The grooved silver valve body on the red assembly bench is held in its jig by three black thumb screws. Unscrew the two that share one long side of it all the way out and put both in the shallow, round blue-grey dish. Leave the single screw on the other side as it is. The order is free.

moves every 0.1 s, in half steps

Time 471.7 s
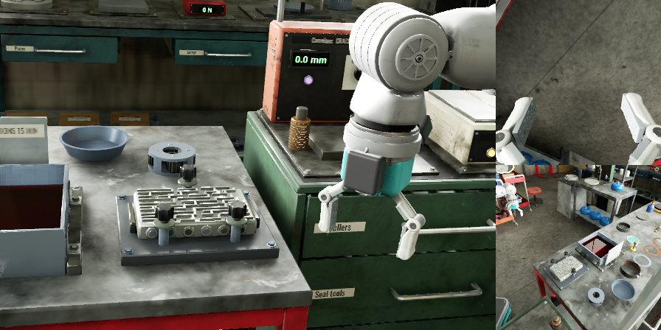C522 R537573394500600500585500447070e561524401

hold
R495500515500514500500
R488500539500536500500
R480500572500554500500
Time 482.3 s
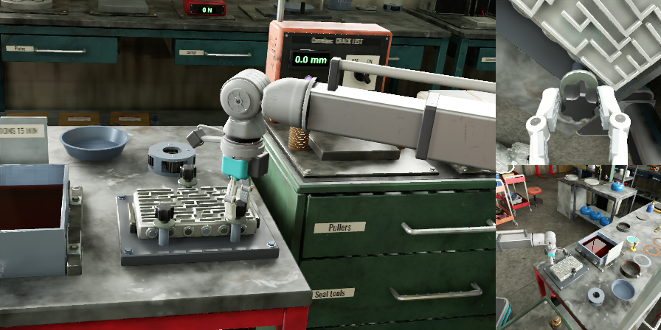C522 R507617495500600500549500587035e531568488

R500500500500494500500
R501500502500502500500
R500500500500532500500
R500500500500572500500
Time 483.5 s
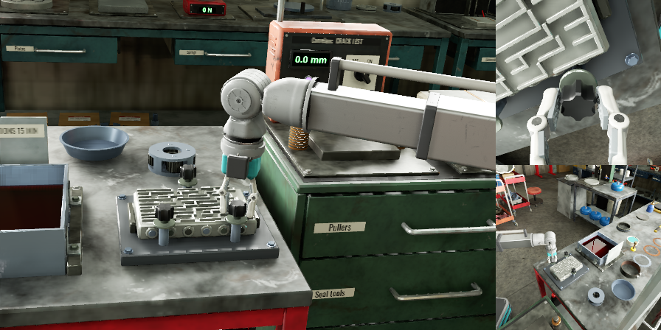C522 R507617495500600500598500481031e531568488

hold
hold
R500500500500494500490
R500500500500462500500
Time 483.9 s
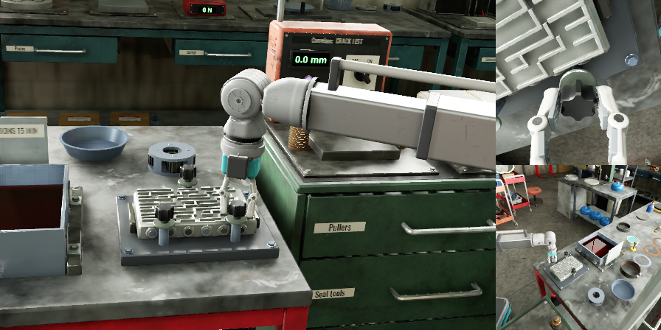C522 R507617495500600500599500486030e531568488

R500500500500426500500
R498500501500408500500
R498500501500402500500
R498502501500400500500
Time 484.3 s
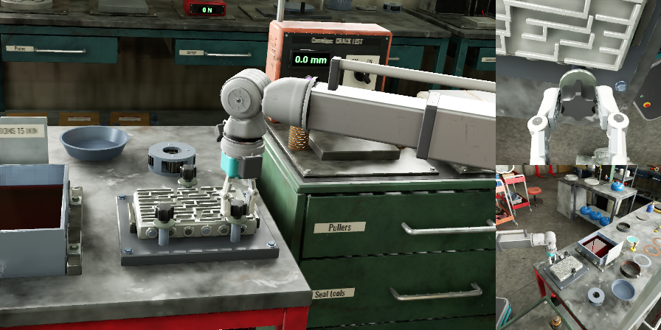C522 R507616495500600499586500551030e531568488

R498502501500402500500
R498502501500408500500
R498502501500442500500
R498502501500478500500
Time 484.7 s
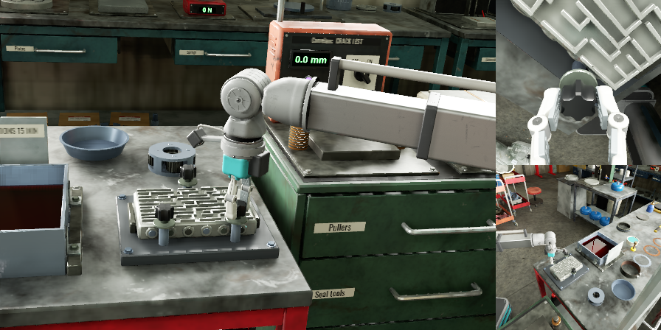C522 R507616495500600499550501587030e530568488

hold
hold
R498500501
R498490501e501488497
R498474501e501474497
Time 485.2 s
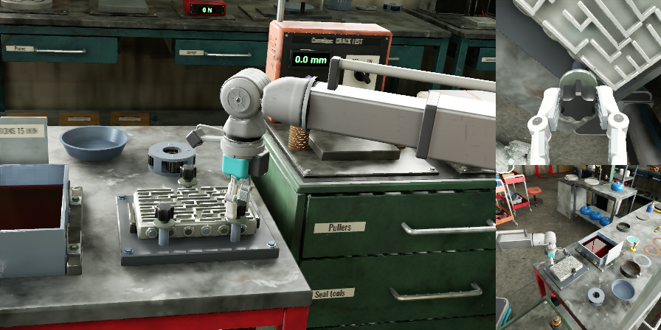C522 R507616495501600499549500587030e531567488

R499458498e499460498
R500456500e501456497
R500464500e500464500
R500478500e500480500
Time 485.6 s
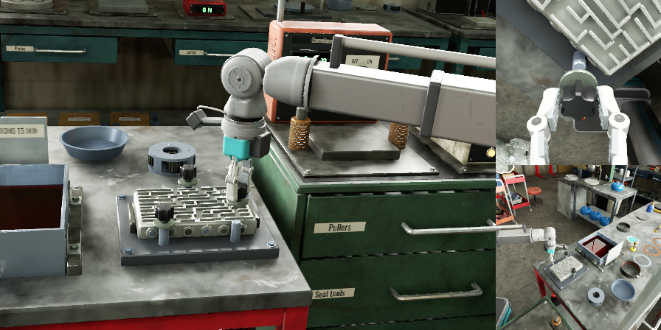C522 R507608495500600499549500587031e530559488

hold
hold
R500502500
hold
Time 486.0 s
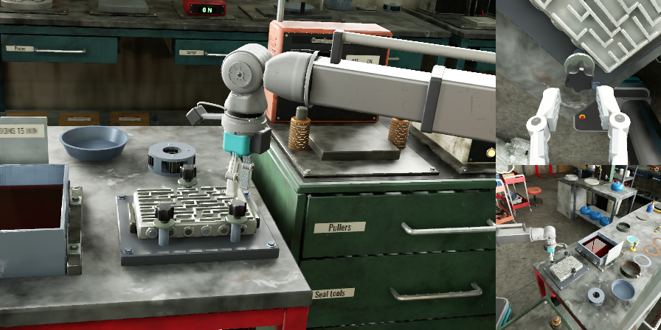C522 R507607495500600499549500587032e530558488

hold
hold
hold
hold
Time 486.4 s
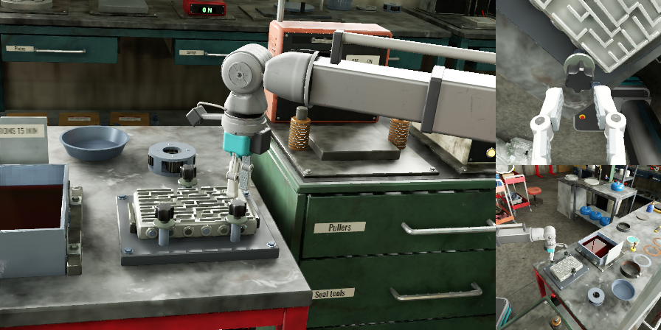C522 R507607495500600499549500587024e530558488

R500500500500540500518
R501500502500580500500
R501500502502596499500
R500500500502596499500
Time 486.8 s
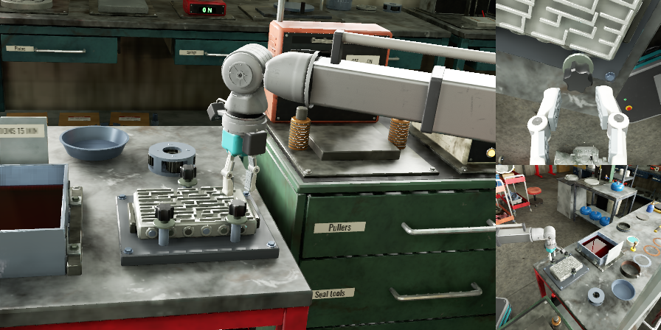C522 R507607495500600500588500548034e531558488

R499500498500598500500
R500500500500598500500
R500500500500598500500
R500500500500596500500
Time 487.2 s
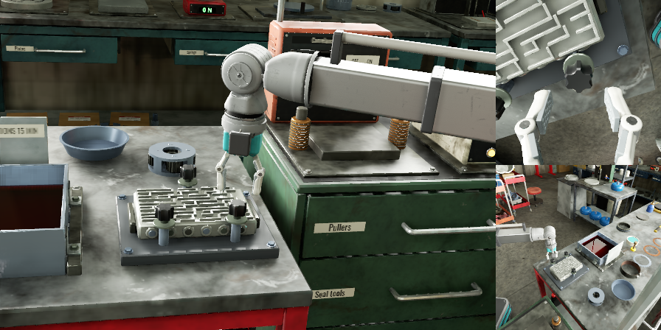C522 R507607495500600500597500477045e530558488

R500500500500596500500
R500500500500598500500
R500500500500598500500
R500500500500596500500
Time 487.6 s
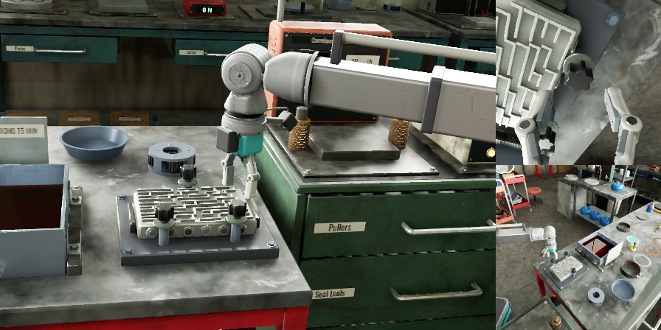C522 R507607495500600500558500418045e530558488

R500500500500596500500
R500500500500596500500
R500500500500598500500
R500500500500598500500
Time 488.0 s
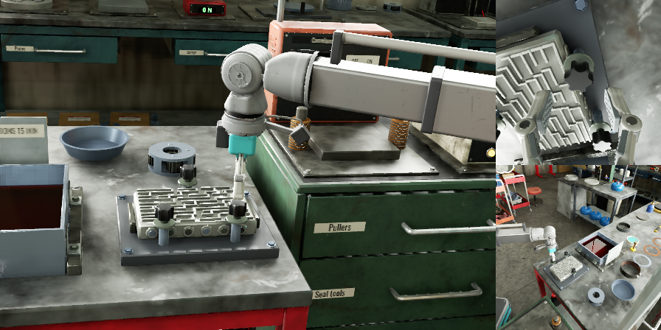C522 R507607495500600500489500401045e530558488

R500500500500598500500
R500500500500596500500
R500500500500572500500
R500500500500532500500
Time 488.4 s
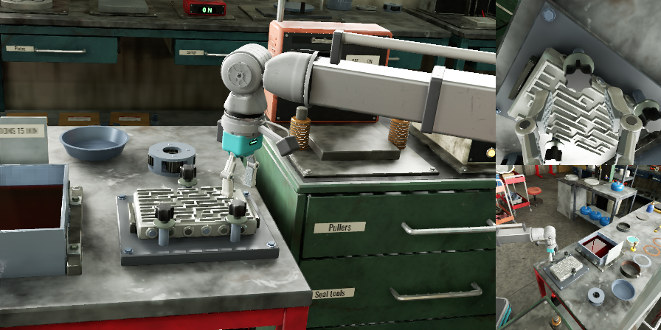C522 R507607495501600500436500424045e530558488

hold
hold
hold
R500512500e502512499
R500528500e502528499
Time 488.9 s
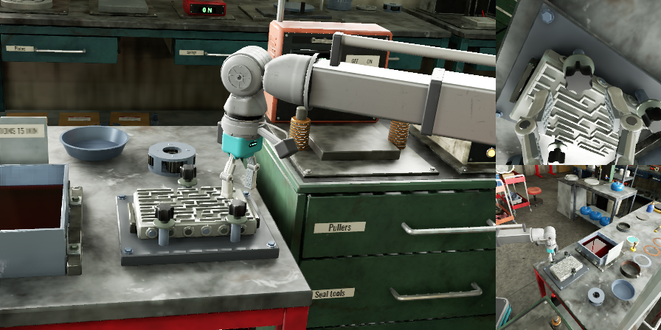C522 R507608495501600500435500424045e530559488

R500540500e502540499
R500540500e502540499
R500530500e502530499
hold
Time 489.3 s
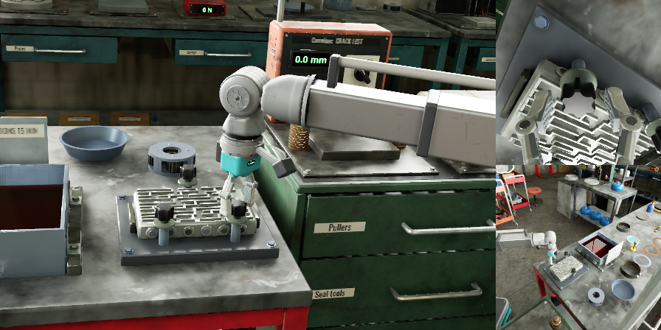C522 R507616495501600500435500424045e530567488

hold
R500498500501500502477
hold
hold
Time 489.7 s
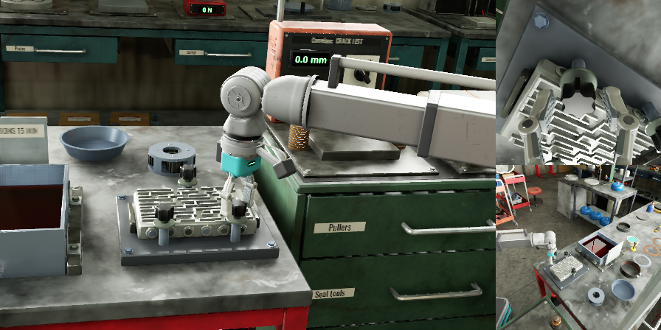C522 R507616495500600501435500424039e531567488

hold
hold
hold
hold
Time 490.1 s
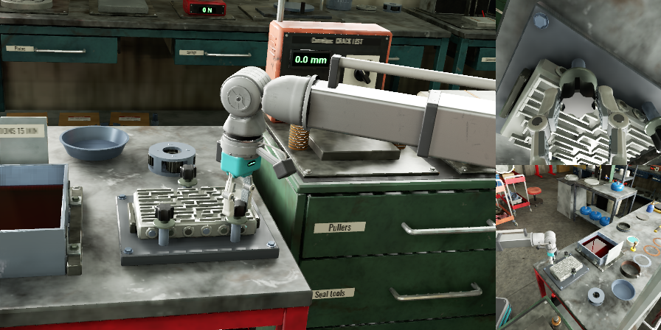C522 R507616495500600501435500424030e531567488

R500500500499476498500
R500500500499436498500
R500500500500410500500
R500500500500402500500
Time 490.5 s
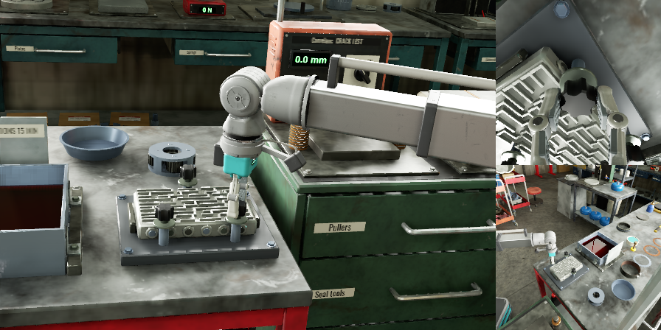C522 R507616495500600500478500402030e530567488

R500500500500402500500
R500500500500402500500
R503500501500402500500
R501500502500402500500
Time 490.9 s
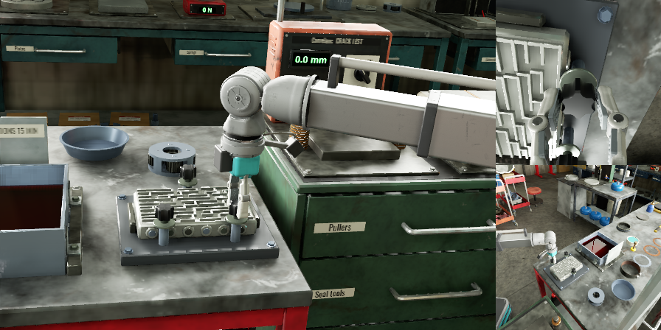C522 R507616495500600500548500412029e530567488

R498500501500400500500
R498500501501400502500
R500500500501400502500
R499500503502402499500
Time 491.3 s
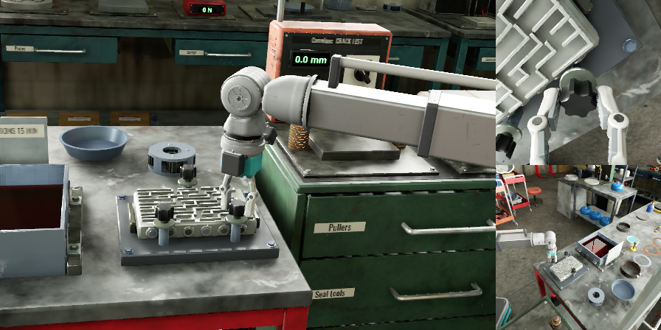C522 R507616495500600500594500466030e531567488

R498500501502402499500
R498500501501400502500
R498500501501400502500
R498500501500400500500
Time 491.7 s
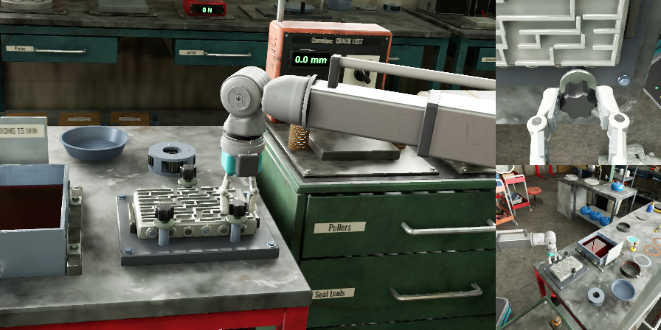C522 R507616495500600500593500536030e531567488

R499500498500400500500
R500500500500402500500
R499500498500412500500
R500500500500448500500
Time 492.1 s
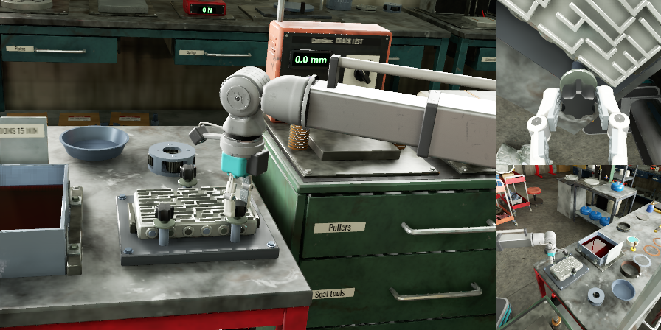C522 R507616495500600500552500585031e530567488

R500500500
R500500500500496500500
hold
hold
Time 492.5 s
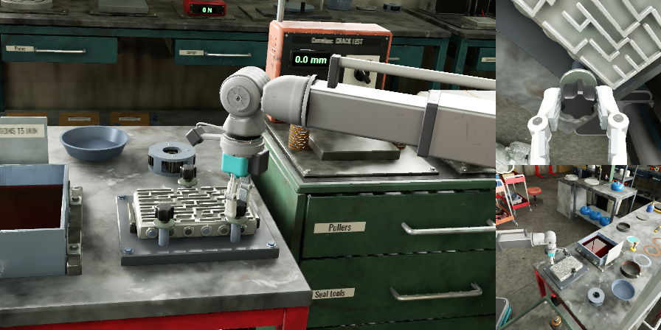C522 R507616495500600500550500587030e530567488

R500500500500500500490
hold
hold
R500498500
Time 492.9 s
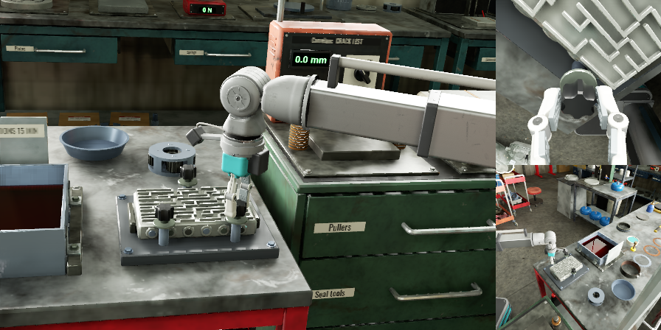C522 R507616495500600500550500587030e530567488

R500496500
R500492500
R502498499e500500500
hold
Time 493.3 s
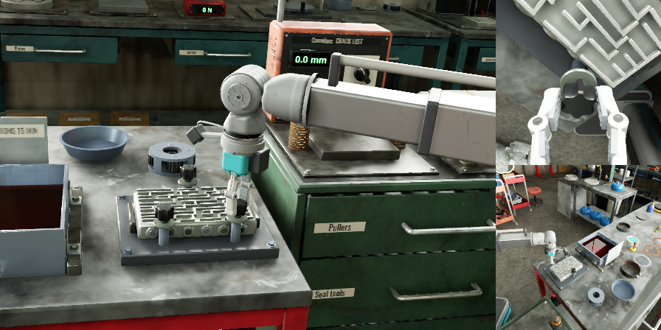C522 R507615495500600500550500587030e531566488

hold
hold
hold
R500500500500500500515
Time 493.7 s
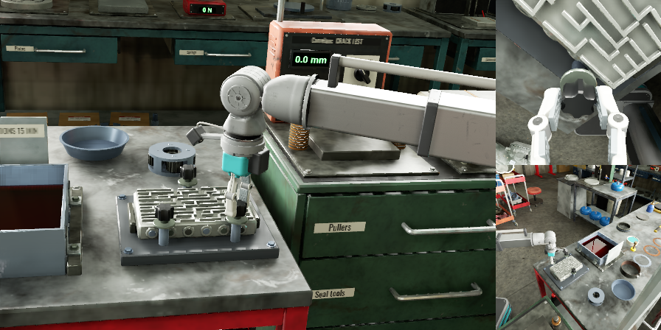C522 R507615495500600500550500587030e531567488

R500500500500500500508
hold
hold
R500500500500506500500
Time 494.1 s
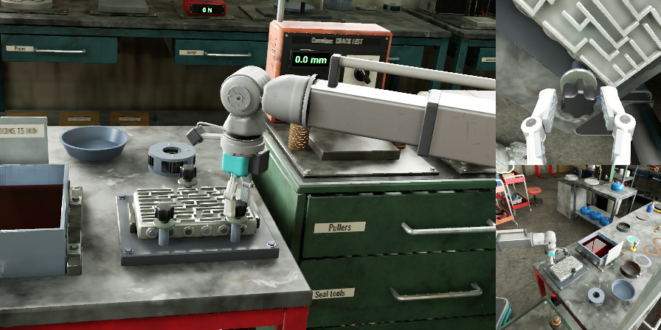C522 R507615495500600500550500587038e531567488

R500500500500540500500
R500500500500576500500
R500500500500592500500
R500500500500594500500
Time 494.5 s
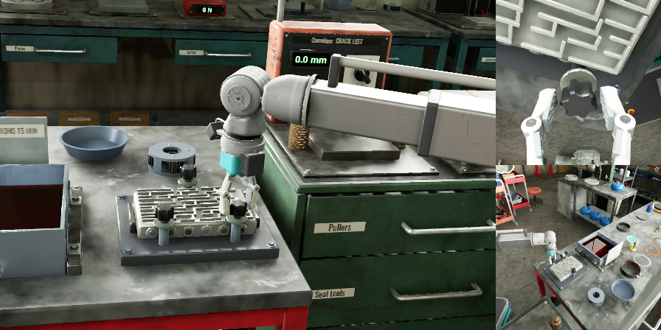C522 R507615495500600500588500548038e531567488

R500500500500594500500
R500500500500594500500
R500500500500588500484
R500500500500552500500
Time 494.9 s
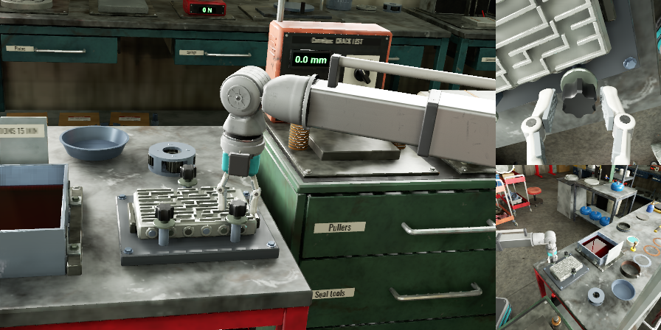C522 R507615495500600500599500485036e531567488

R500500500500518500500
hold
hold
hold
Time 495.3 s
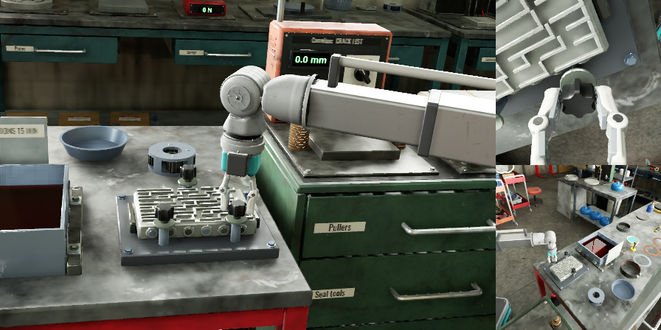C522 R507615495500600500598500482029e531567488

hold
R500500500500500500490
hold
hold
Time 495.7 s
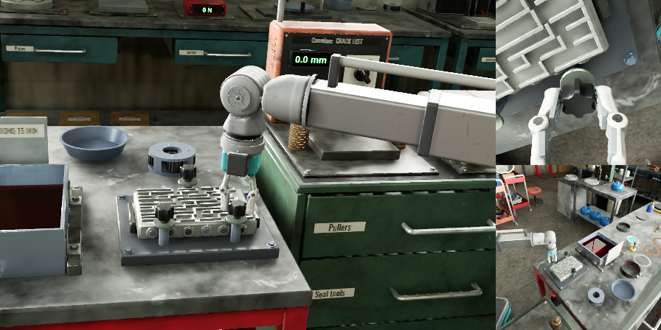C522 R507615495500600500598500482029e531567488

hold
hold
hold
R500498500
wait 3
R500498500
R500494500
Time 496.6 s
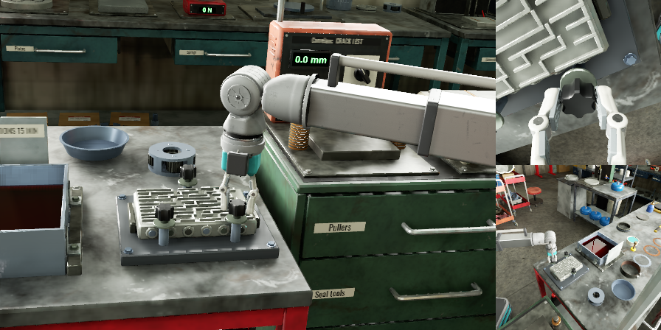C522 R507615495500600500598500482029e531566488

R500494500
hold
hold
R500496500
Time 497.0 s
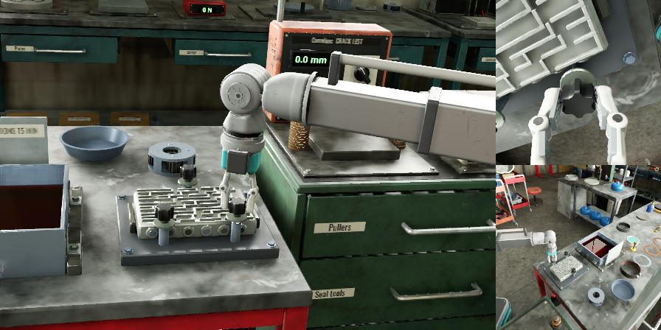C522 R507614495500600500598500482029e531566488

R500484500e500484500
R500468500e500468500
R502456499e500458500
R502458499e500460500
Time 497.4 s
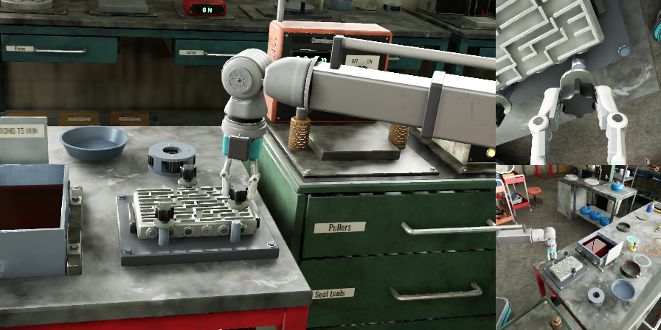C522 R507607495500600500598500482029e531560488

R500472500e500472500
hold
hold
hold
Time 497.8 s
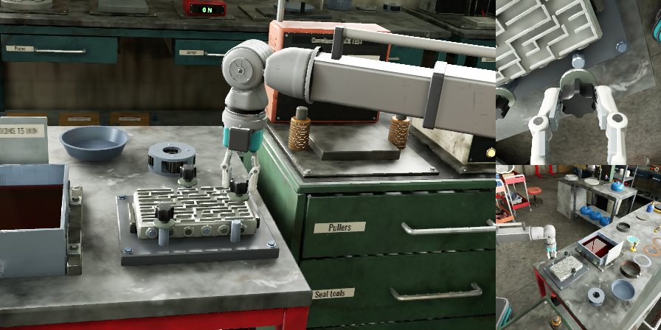C522 R507605495500600500598500482029e531556488

hold
R482500517500488504500
R461500541502476508500
R437500567505474513500
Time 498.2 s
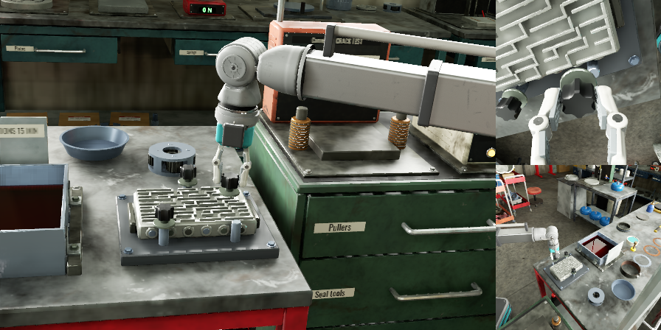C522 R501605501496600501600504493029e528556492

R422498585509474516500
R415496593510476517500
R416494595513476518500
R418492597515474517500
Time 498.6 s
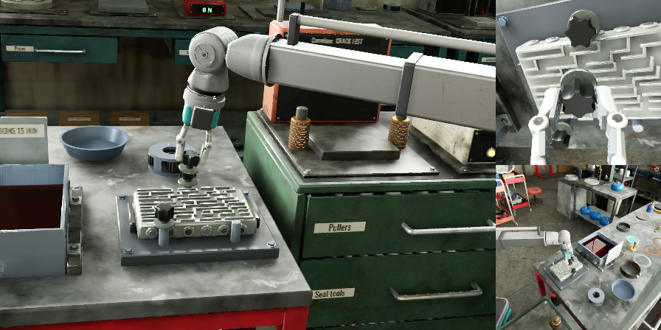C522 R483604521483598507598516513029e516556507

R418492597516474516500
R418490597516476516500
R419490596518476515500
R420488597518476515500
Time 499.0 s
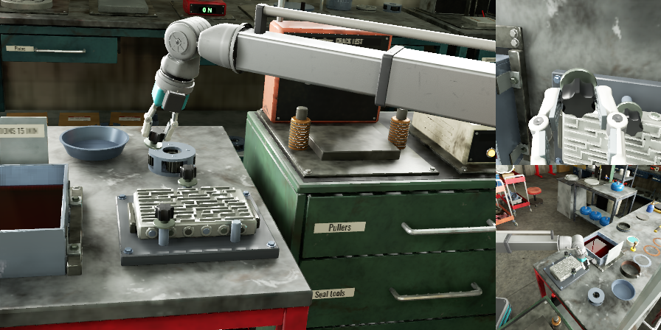C522 R465602542471595514591523533029e504556524

R420486597520476514500
R421486599521476513500
R423484598523476512500
R422484596523476512500
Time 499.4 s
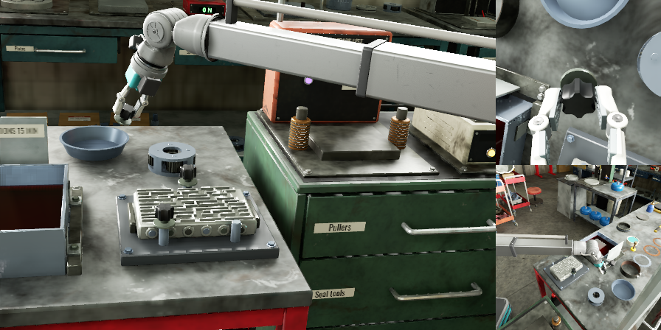C522 R448600564459589522581524553029e492556540

R423482598525476511500
R423480598525478511500
R427480593526478508500
R443484577525478504500
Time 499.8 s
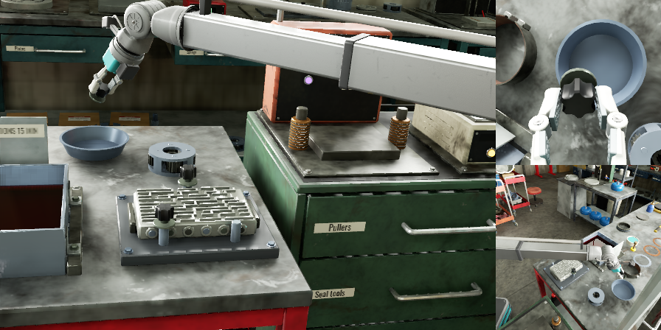C522 R432596584449581529569518570029e480556557

R461486555522478501500
R478490526514486501500
R492496507
hold
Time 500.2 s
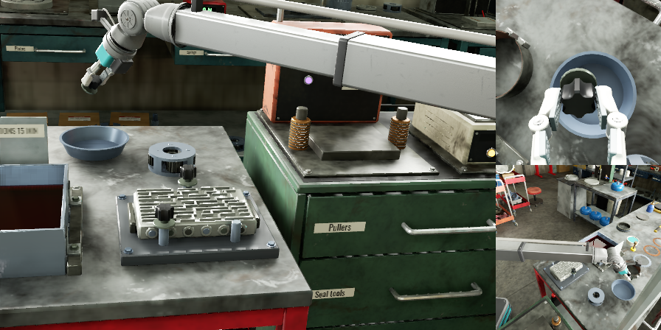C522 R428595590447578532563512577029e476556563

hold
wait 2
R500502500
R500512500e500514500
R500528500e500528500
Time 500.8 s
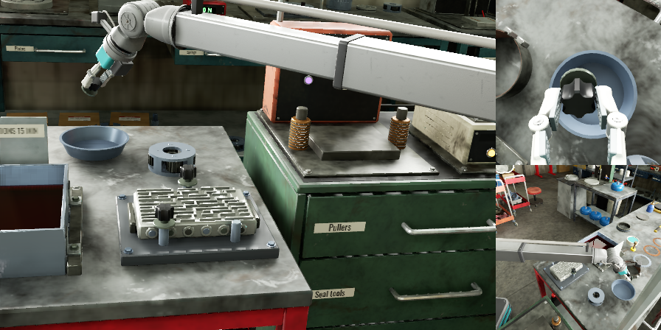C522 R428596590447578532563512577029e476557563

R500542500e500540500
R500552500e497544502
R500558500e495546503
R500556500e497544502
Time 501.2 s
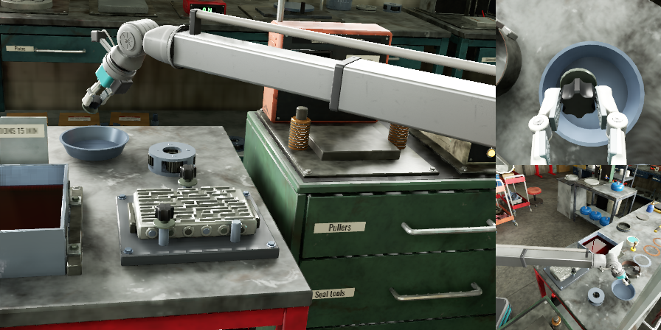C522 R428607590448579531563512576029e476567563

R500554500e498544501
R502552499e500544500
R500552500e500544500
R500552500e498544501
